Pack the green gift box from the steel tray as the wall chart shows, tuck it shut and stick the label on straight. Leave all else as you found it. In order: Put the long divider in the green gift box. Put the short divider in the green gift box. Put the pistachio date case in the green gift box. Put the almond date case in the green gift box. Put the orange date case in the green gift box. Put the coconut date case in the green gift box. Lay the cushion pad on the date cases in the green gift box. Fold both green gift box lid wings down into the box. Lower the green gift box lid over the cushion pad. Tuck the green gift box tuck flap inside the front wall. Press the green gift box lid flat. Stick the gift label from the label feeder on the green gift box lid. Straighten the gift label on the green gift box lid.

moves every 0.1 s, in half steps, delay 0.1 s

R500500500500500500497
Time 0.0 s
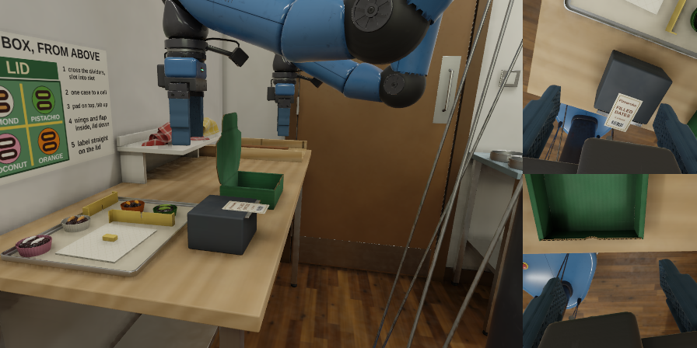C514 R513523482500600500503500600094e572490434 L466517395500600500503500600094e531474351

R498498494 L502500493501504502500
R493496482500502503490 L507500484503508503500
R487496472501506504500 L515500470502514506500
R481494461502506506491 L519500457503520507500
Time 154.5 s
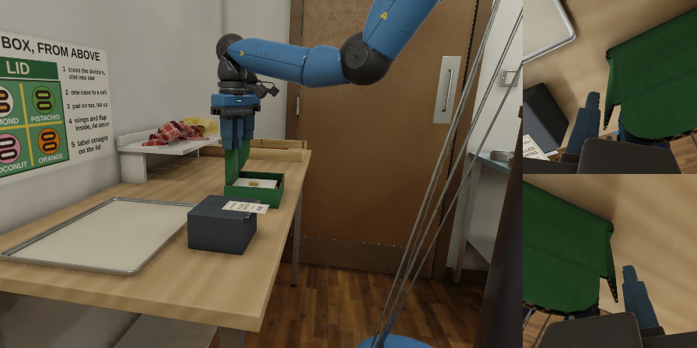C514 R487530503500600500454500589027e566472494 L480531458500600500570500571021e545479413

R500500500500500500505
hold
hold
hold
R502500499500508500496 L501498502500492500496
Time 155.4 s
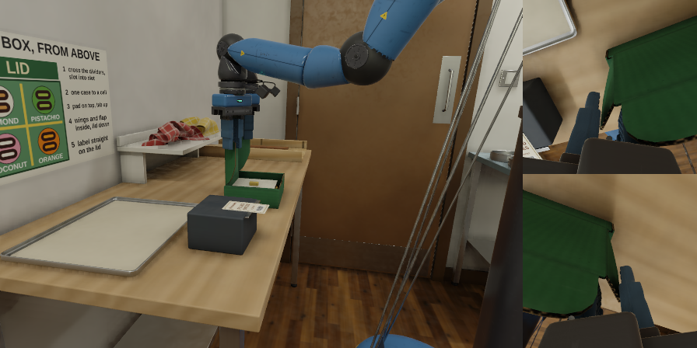C514 R487530503500600500464500593022e566472494 L480531458500600500562500578019e545479413

R502500493500534500495 L506500508500464500495
R502498493500536500500 L505498509500464500495
R501498492500536500497 L503498507500466500500
R501500492500534500500 L502498506500466500500
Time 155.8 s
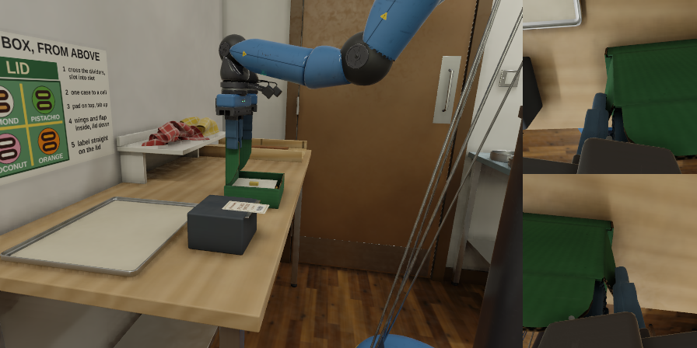C514 R487530501500600500490500600012e567472493 L481531460500600500539500592009e546479414

R501500492500532500500 L502498506500468500500
R502500493500526500500 L502498506500474500500
R501500494500518500500 L503498503500482500500
R500498497500512500500 L503498503500488500503
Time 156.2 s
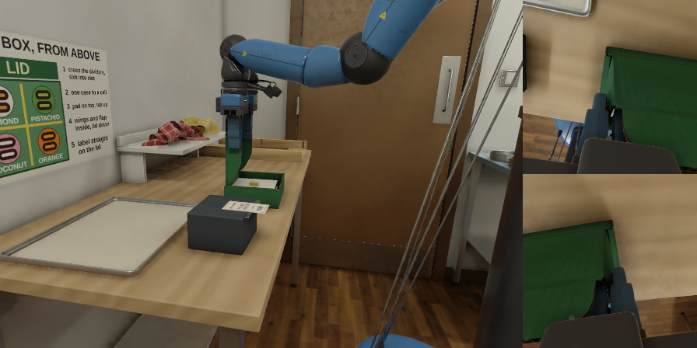C514 R487530500500600500514500599008e567473492 L481531461500600500516500599009e546478414

R499498498500506500500 L501500502500494500503
R499500498500502500500 L501500502500498500503
L500500500502500499497
R502498499
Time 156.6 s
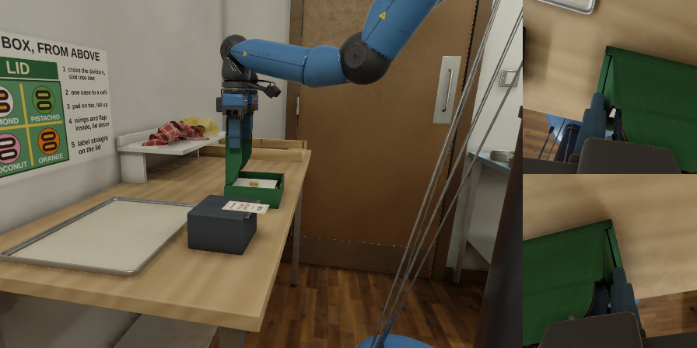C514 R487530500500600500520499598008e567472492 L482531462500600499510501599012e546478414

R502498499500500500497 L500498500
hold
L501500502500498500497
R500500500500500500505
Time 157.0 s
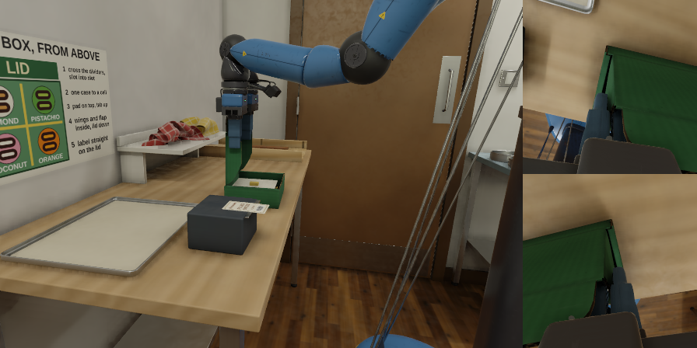C514 R487530499500600501520499598008e567473492 L481530462501600500510500599007e545478414

R500500500500500500505 L502500499500500500500
R500500500500500500505
L500500500500500500497
L500500500
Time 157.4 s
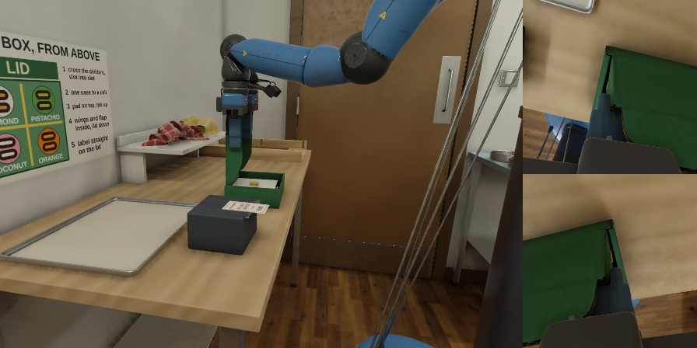C514 R487530499500600500520499598004e567472492 L482530462500600500510500600002e545478414

hold
L500500500500500500505
hold
hold
hold
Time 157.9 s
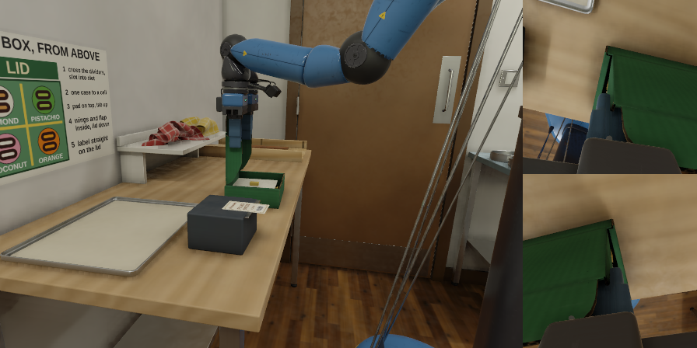C514 R487530499500600500519500598003e567472492 L482530462500600500510500599002e545478415

hold
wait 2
R503500500500502503500 L502502499501500502500
R506500501501502504500 L504502499501500504500
R507502499501500507500 L507504497501498507500
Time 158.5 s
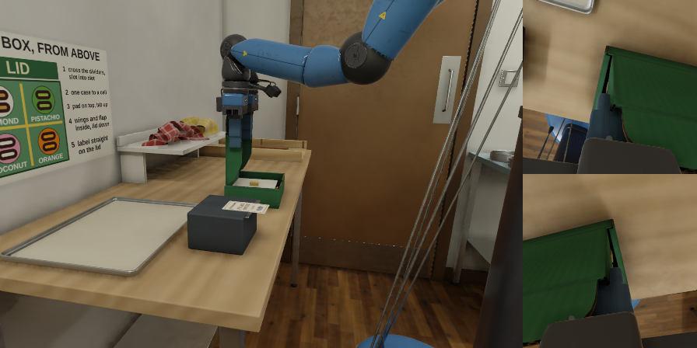C514 R487530499500600500520500598003e567473492 L482530462500600500510500599002e546478414

R507502499502500509500 L510504497502498509500
R510502500502500509500 L510504497502500509500
R510502500502502509500 L509504498502500509500
R510502500502502509500 L509504498502500509500
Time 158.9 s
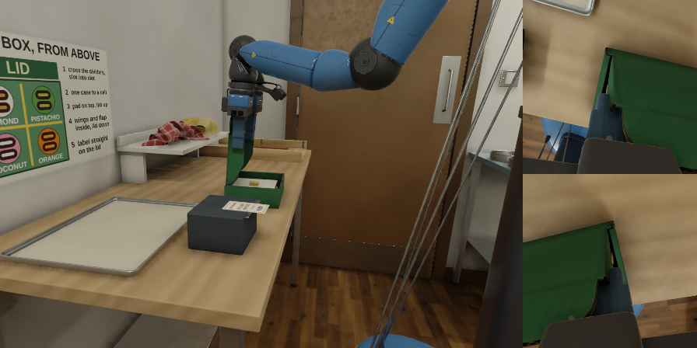C514 R489531499493600501519500598003e573477491 L483531462493600501510500599002e550481412

R507504499502500509500 L507504497502498509500
R508504501502500509500 L507504497502498509500
R508504501502500509500 L507504497502500509500
R510504500501502507500 L507504497502500509500
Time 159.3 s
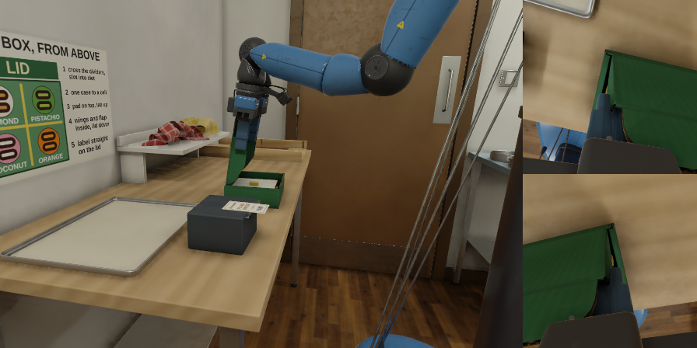C514 R491532499486599503520500598003e579480491 L485531461486599502510499599002e555484410

R510504500501502507500 L509506495502498509500
R508504501502500509500 L507506497502498509500
R508504501502500509500 L510506497502498509500
R508504501502502509500 L507506497502498509500
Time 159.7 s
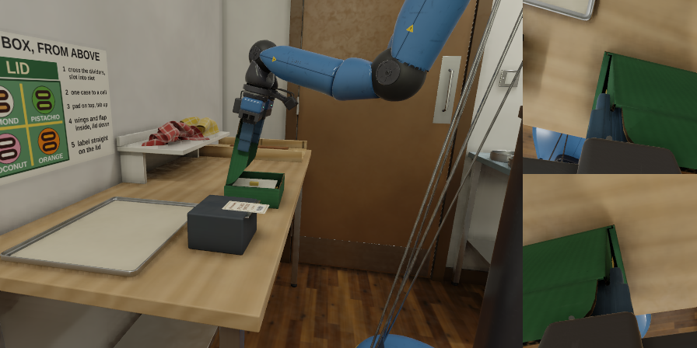C514 R493532499478598504519501598003e585483490 L487532461479598504511499599002e559486407

R508504501502502509500 L507506497502500509500
R507504499501502507500 L507506497501500507500
R507504499501502507500 L507506497501498507500
R507504499500500510500 L507506497502498509500
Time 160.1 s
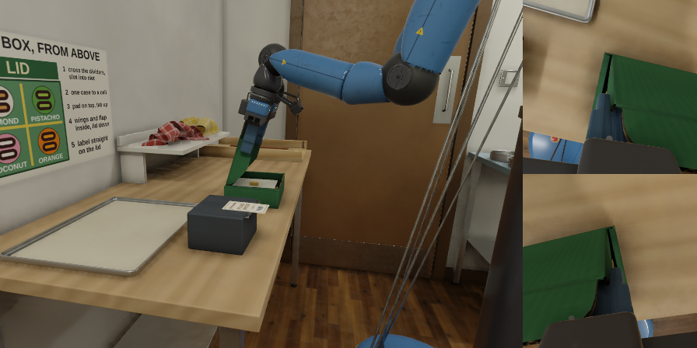C514 R494533498472596505520501598003e590486489 L489533461472596504511499599002e564487405

R507504499500500510500 L507506497502500509500
R507504499502500509500 L509506498502500509500
R507506499502502509500 L509506498502500509500
R507506499502502509500 L509506498502500509500
